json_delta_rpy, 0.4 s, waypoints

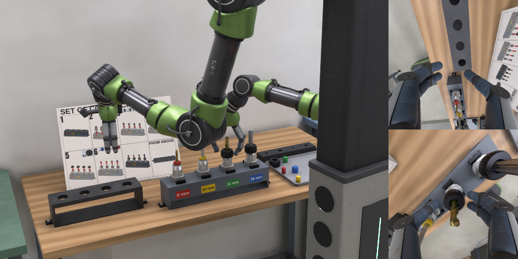R 485 -10 977, 0 0 -100, -74 -67 0, 52, tips 0 -35 145, 12 34 146, -12 34 147. L 559 368 1057, -1 0 -100, 92 -39 0, 41, tips 0 29 145, 12 -28 147, -12 -29 147. Base. Camera -957 954 1690, 81 -47 -35, -51 -86 -3

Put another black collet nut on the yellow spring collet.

{"right": {"position": {"x": -0.4, "y": -4.2, "z": 68.1}, "rotation": {"roll": 0.0, "pitch": 0.0, "yaw": -3.6}, "grip": 0.42, "thumb": {"thumb_x": 0.0, "thumb_y": 0.2, "thumb_z": 0.0}, "index": {"index_x": 0.0, "index_y": -0.4, "index_z": 0.0}, "middle": {"middle_x": 0.0, "middle_y": 0.4, "middle_z": 0.0}}, "left": {"position": {"x": 0.0, "y": 0.0, "z": 0.1}, "grip": 0.33, "thumb": {"thumb_x": 0.0, "thumb_y": 0.1, "thumb_z": 0.0}, "index": {"index_x": 0.0, "index_y": -0.3, "index_z": 0.1}, "middle": {"middle_x": 0.0, "middle_y": -1.0, "middle_z": -0.1}}, "base": {"forward": -0.1, "left": -0.1, "turn_left": 0.0}}
